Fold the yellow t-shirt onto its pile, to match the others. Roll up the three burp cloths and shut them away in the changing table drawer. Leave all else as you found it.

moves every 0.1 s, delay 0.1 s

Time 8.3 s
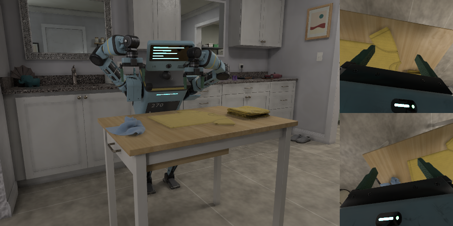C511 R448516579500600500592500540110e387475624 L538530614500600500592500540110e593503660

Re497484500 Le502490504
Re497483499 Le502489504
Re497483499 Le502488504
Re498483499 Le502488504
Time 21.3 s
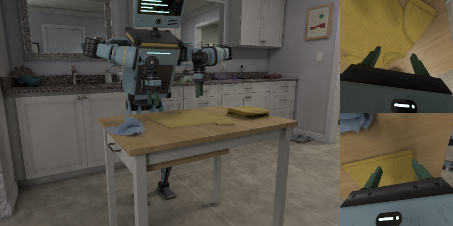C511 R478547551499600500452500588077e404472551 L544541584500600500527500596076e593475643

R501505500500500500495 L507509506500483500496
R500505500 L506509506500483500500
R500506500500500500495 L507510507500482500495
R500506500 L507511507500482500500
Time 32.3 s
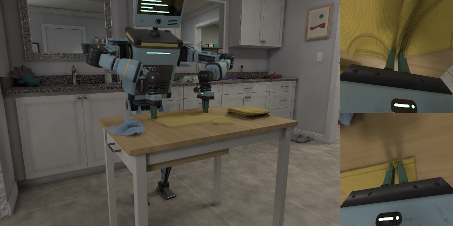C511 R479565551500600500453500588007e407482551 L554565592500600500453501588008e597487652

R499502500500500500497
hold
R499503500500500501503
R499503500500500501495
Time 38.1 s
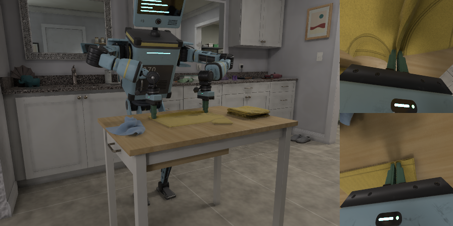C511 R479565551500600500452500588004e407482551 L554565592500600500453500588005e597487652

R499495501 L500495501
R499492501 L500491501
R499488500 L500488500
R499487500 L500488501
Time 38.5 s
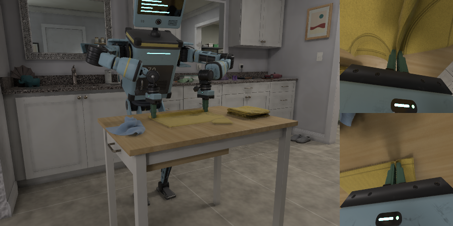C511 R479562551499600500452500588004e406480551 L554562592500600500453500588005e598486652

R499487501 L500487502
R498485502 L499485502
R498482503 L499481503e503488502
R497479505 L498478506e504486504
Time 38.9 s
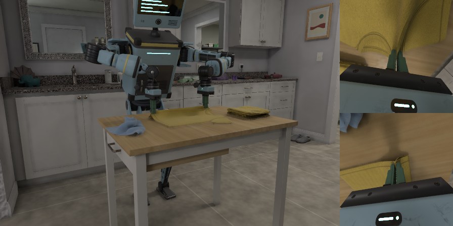C511 R478556552500600500453500588004e404477551 L554556593500600500453500588005e599482653

R495477508 L496477508e504487505
R495475509 L496476508
R495475508 L495475509
R495476508 L495476509
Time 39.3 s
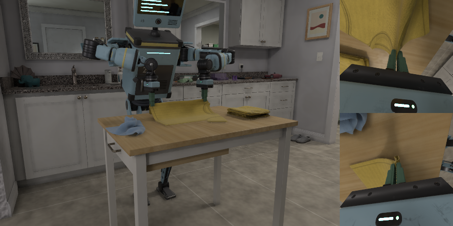C511 R476545555500600500453500588004e401471551 L552546596500600500453500588005e600477655

R495479508 L496479509
R497483507 L497483507
R498487505e498491500 L498487505
R499493503e499493500 L499493502e501495502
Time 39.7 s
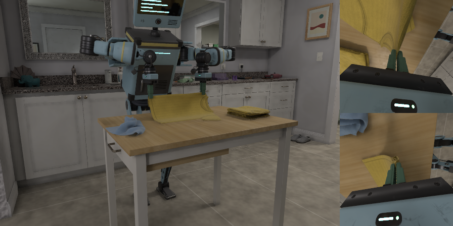C511 R474537558500600500452500588004e399467552 L550537600500600500453500588005e602474657

R499498501
hold
hold
R500499500 L500498501
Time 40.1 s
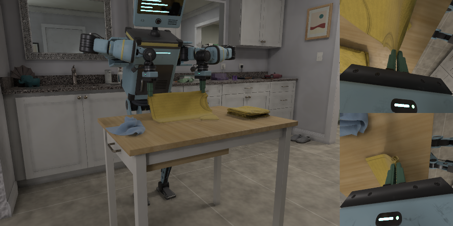C511 R474536559499600500453500588004e399467552 L550536600500600501453500588005e601473657

R499492503 L498492504
R497485507 L496486507
R495480510 L495480510
R494478511 L495477512
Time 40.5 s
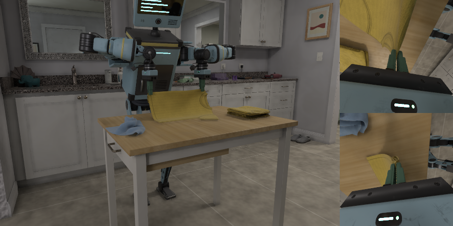C511 R473530561500600500453500588004e397464552 L549530603500600500453500588005e602470658

R493474512 L494474513
R493473514 L493473513
R493471514e494484503 L493472513
R493471513e494483504 L493471513e501483504
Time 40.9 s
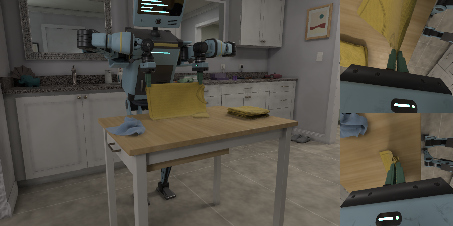C511 R470520566500600500452500588004e394459554 L546520608500600500453500588005e603465660

R493472513e494485504 L493472514e500482504
R493472513e495486504 L493472514e501484505
R494475512e495487504 L494475512e500486505
R495479511e496488504 L495479510
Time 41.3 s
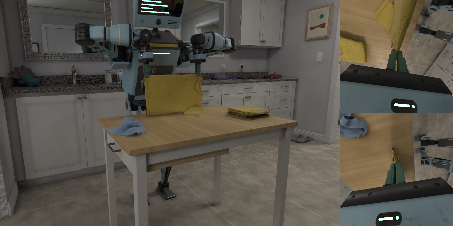C511 R467507572500600500453500588004e392452556 L543508614500600500453500588005e603458662

R495480510 L495480509
R495480509 L495480509
R495482508 L496481508
R496482508 L496482508
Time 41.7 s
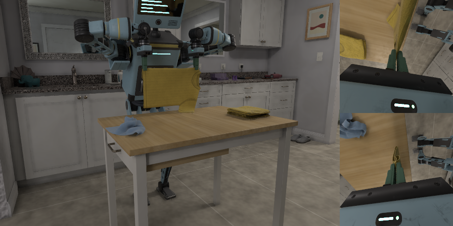C511 R465499576500600500453500588004e390448557 L541499618500600500453500588005e602453663

R496482508 L496482508
R496482508 L496483508
R496483507 L496483507
R496485506 L496485507
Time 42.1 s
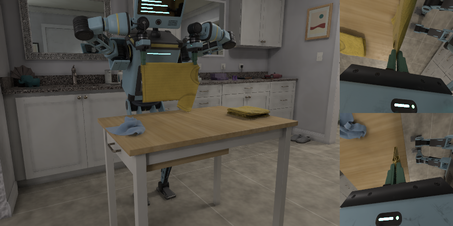C511 R463491580500600500453500588004e390445559 L539491621500600500453500588005e601449664

R496487506 L497487506
R497488505 L497488506e499490504
R498490504 L498490504
R498492503 L498492503
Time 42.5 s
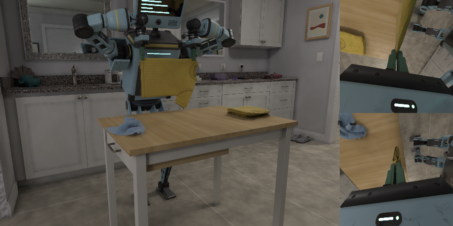C511 R462485582500600500453500588004e389442560 L537485624500600500453500588005e600446665

R499496502
hold
hold
hold
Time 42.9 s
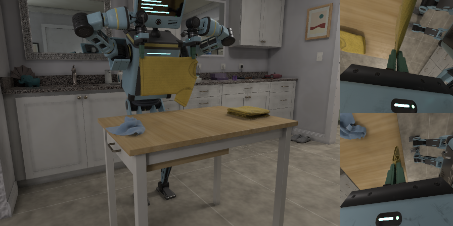C511 R461484583499600500452500588004e389442560 L537484624500600501453500588005e600445665

hold
hold
hold
hold
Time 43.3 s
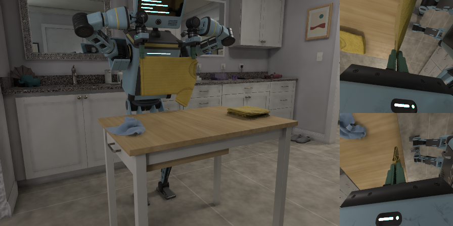C511 R461484583499600500453500588004e389442560 L537484624500600501453500588005e600445665

hold
hold
hold
hold
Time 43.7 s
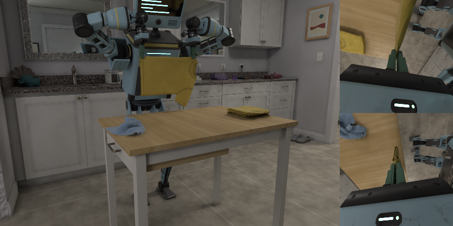C511 R461484583499600500452500588004e389442560 L537484624500600501453500588005e600445665

hold
hold
R503502495 L503501495
R506504489 L506503490
R508505484e503502498 L508506485
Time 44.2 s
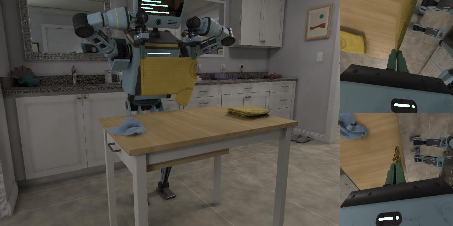C511 R462484581499600500452500588004e390443559 L538484622500600501453500588005e600446665

R509506482 L509507483
R509506481 L510506481
R509507480 L511506480
R510508480 L511507480
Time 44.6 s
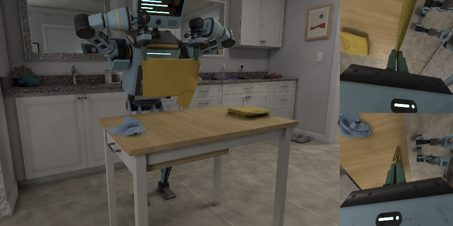C511 R467487572499600500453499588004e392444558 L543487614500600501453499588005e600449662

R511508480 L511508481
R510507480 L511508481
R510507481e507502497 L510507481e499502496
R510507481e508502497 L510507480
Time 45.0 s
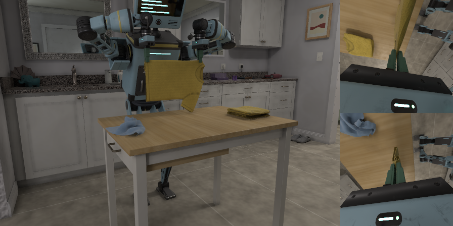C511 R471491564499600500453499588004e396447556 L547491605500600501453499588005e600452659

R510507480e508503497 L510507480
R510509480 L510508480
R511508481 L511508481
R510508482 L510509482
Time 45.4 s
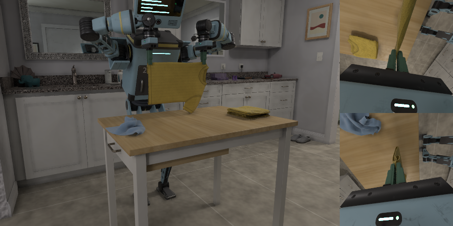C511 R476494555499600500452499588004e400449555 L552494597500600501453499588005e599454656

R509509483 L509509483
R508511484 L509510484
R507511485 L509511485
R507513486 L508513486
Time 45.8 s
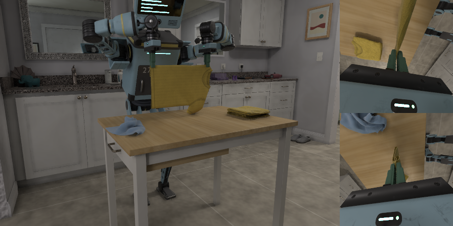C511 R480499548499600500453499588004e403451553 L556499590500600501453499588005e598456653

R507514486 L507514486
R507515487e507505498 L507515487
R507515487e507505498 L507515487
R506514488e507505498 L506514488
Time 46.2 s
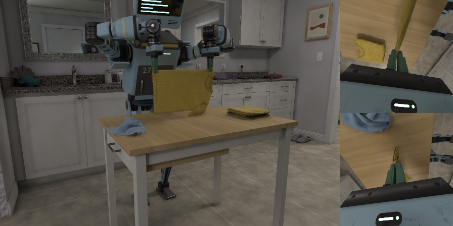C511 R483505542499600500453499588004e407454552 L559505584500600501453499588005e597460650

R506514488 L506514488
R506515488 L506515488
R506514488 L506515489
R506513488 L506514488
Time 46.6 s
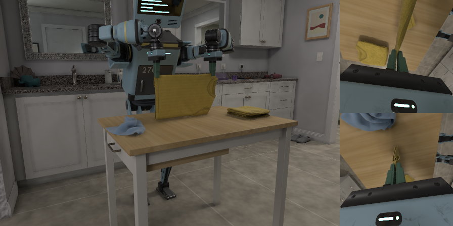C511 R486511537499600500452499588004e410457551 L562511579500600501453499588005e596463648

R506513487 L506514488
R506514487 L507514488
R506515488 L507514488
R506514488 L506514488
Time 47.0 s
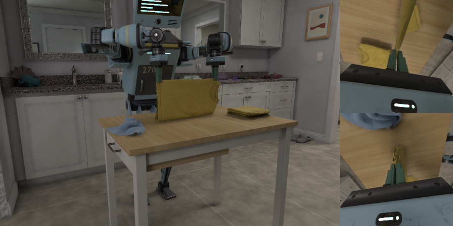C511 R489518531499600500453499588004e414461551 L565518573500600501453499588005e594466644

R506513488 L506514488
R506512489 L506512489
R505512490 L505510490
R504509492 L504509492
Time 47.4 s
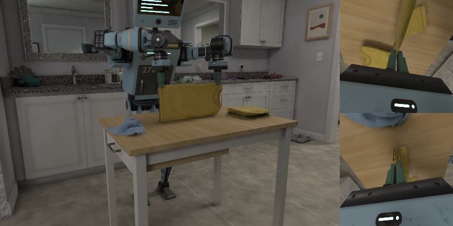C511 R491523527499600500453499588004e418464551 L567523568500600501453499588005e592469641

R503506494 L504506494
R502503497 L502503497
R500501499
L500500500
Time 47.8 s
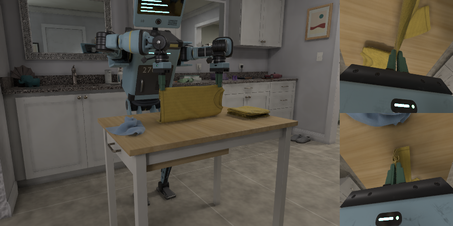C511 R492525525499600500452500588004e420465551 L568525567500600501453500588005e591470640

hold
R500500500
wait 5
R499501503 L499501503
R497502506e495497500 L498502505
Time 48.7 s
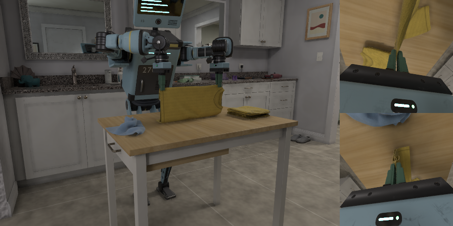C511 R492525525499600500452500588004e419465550 L568525567500600501453500588005e591470641

R496503508e493497500 L496503507e504498505
R495503509 L495503508
R495503509 L495503509
R495504509 L495504509
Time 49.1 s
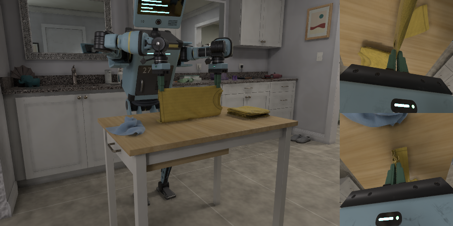C511 R490526529499600500453500588004e416465550 L567526570501600500453500588005e593469643

R495506510 L495506509
R495507510 L495507509499500500500
R495508510499500499500 L496508510
R495509510498500499500 L496509510498500499500
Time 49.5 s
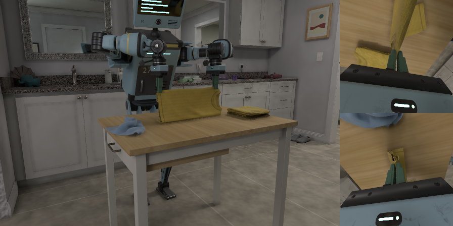C511 R488529533500600500453500588004e413466550 L564529574501600500453501588005e595471646

R495511510498500499500 L495511510498500499500
R494512510498500499500 L495512510498500499500
R494513510497500498500 L494513510497500499500
R494513510497500498500 L495513510496500498500
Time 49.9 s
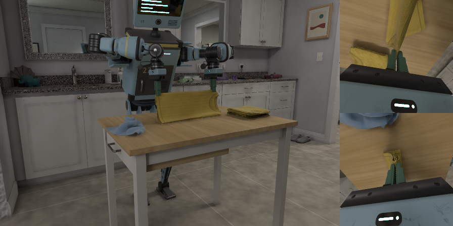C511 R486534538502600496453504588004e408468550 L562534578502600496453504588005e597473649

R494514511497500498500e491502501 L495514511496500498500
R495513511496500498500 L494514511497500498500
R495512510496500498500 L495513511497500498500
R494513510497500498500 L495512511497500498500
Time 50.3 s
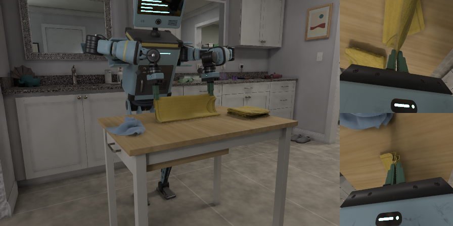C511 R483540543505599490453511588004e405469551 L559540584506599490453512588005e599476653

R495512510496500498500 L495512511496500498500
R495512510496500498500 L495512510496500498500
R495512510496500498500 L494512510496500498500
R494512510495500498500 L494512510495500498500
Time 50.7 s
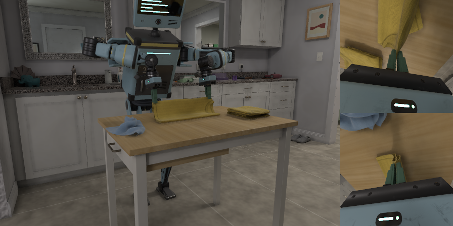C511 R481545547508599485453517587004e401472551 L557545588509598485453517587005e600478656

R494511510495500497500 L494512511495500498500
R494512510495500497500 L495511511495500497500
R494512510495500498500 L495511510495500497500
R495511509495500498500 L495511510495499497500
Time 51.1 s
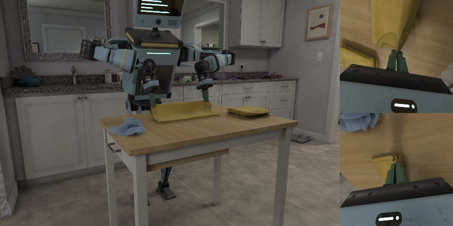C511 R478550551512597478454526585004e398475552 L555550592512597477454526585005e601482658

R495510509495500497500 L496511509495499497500
R495510509494500497500 L495511509495500498500
R495510509494500497500 L495511508495501498500e501506503
R496510508494500497500e498507501 L496511508495500497500
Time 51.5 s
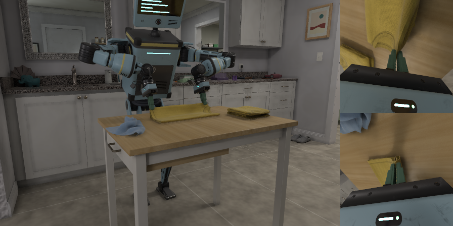C511 R476555555516594470456534583004e396479552 L553555596516594470455534583005e602485660

R495511508494500497500 L495510508494500497500
R496510509494500497500 L495509508494500497500
R495511509495500498500 L497510508495500496500
R496509507495500498500 L497509507495500497500
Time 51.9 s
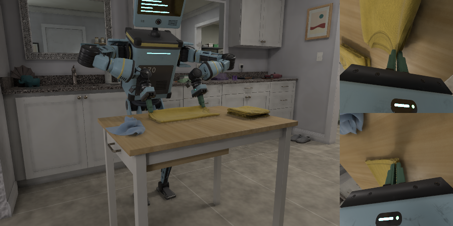C511 R474559559520590462457543579004e396484553 L551559600521590462457543579005e601489661

R497507505495500497500 L497507505495500498500
R498505504496500498500 L498505505496500498500
R499502502498500499500
hold
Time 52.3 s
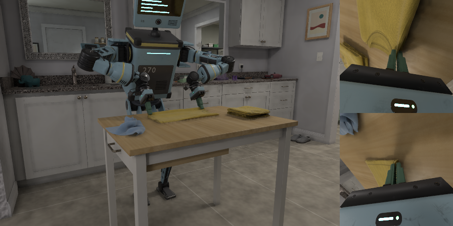C511 R473562561523587456459549577004e395487554 L549562602524587457459549576005e601492662

L500500499
hold
hold
R499500501500500500514 L500500501500500500506
R499500501500500500518 L500500501500500500517
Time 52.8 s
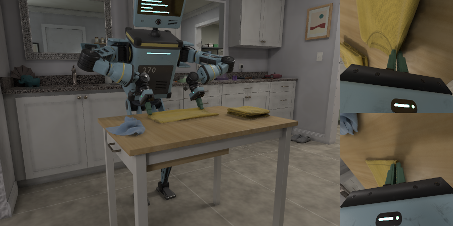C511 R473562561523587456459549577016e395487554 L549562602524587457459550576017e601492662

R499500501 L499500502
R499499502 L499499502
R499497503 L498497503
R498494504 L498494504
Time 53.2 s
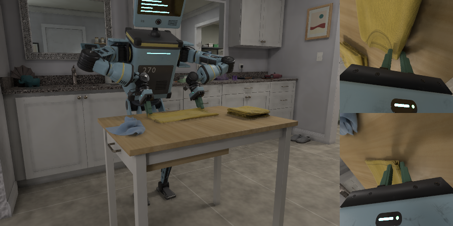C511 R472562562523587456459549577022e395487554 L549562603524587457459549576022e601492662

R497490505 L498490505
R497488506500500500505 L497487506500500500504
R497487506 L496486507
R497486506500500500497 L497487507
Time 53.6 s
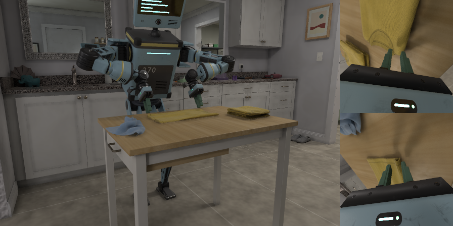C511 R471556565523587456459550576027e393485554 L547556606523587456459550576026e602490663

R497488505e500492499 L497489505500500500497
R498492505 L498492504
R499496503 L499496502
hold
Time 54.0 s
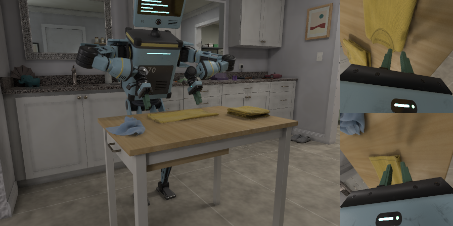C511 R470553566523587456459550576024e393483554 L547553607524587456459550576023e602489663

hold
hold
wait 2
R503498501503505499503 L500497496501495502503
R507495503506510499506 L499494492502489505506
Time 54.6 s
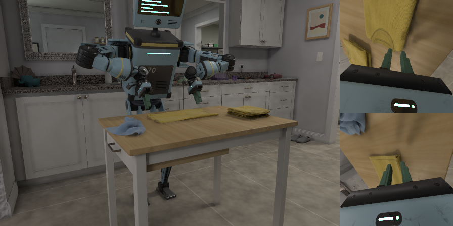C511 R470552567523587457461549578026e394483553 L547552606524587457456549575026e602489663

R510493504508513499500 L499492489503486507500e497494490
R511492504508514498500 L500491487503486508503e497492490
R512491504508514498500 L500489485503486508500
R513490505509515498505 L500489485504486508500
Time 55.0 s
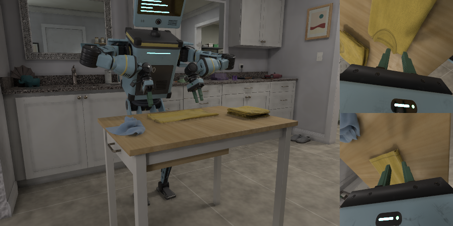C511 R475549568517592464480539590030e400482552 L546548601522592466435539565032e601487658

R514489505509515498500 L499489484504485508500
R515491505509515499500 L498489483503485509505
R516492505509515499500 L498490482503485509500
R516493506508515498505 L498492482503485508503
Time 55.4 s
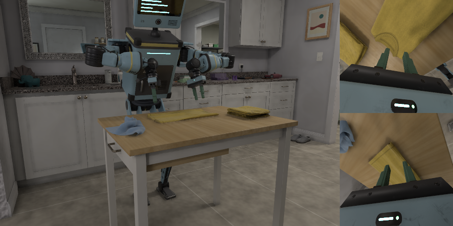C511 R483544571511596475505525597040e407482551 L546543592515596477416525548040e599486654

R515495505508515498500e514499499 L497494483503486508500
R515497505508514498500 L496497482503486507500
R516498505506514498500 L496499481503485506500
R515501505505515500500 L496501481503485504500
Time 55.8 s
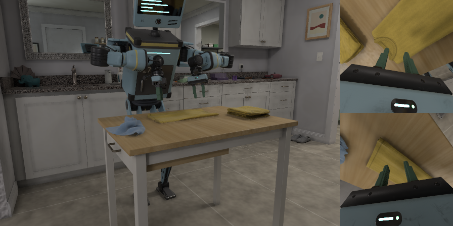C511 R488543573509598482525515596040e413483551 L544542586510598483406515532040e595486648

R516501505504516500500 L495501480502484503500
R517501505504516500503 L493502478502484503503
R518501505504516500500 L492502477502484503500
R518501506504517500500 L492502476502483503500
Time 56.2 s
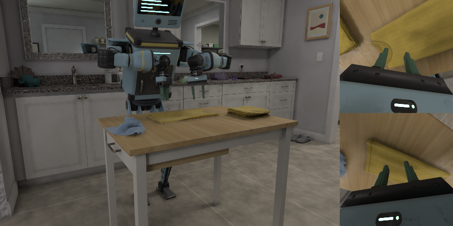C511 R496543575505599487547509588043e423486552 L542543576508599489401509508043e588488640

R518502506504517500500 L492502476502483503500
R518502505504516500500 L491503477502484503500
R518502505504515500500e520502503 L490503477502485503500
R518502506503515500503 L490502477502485503503
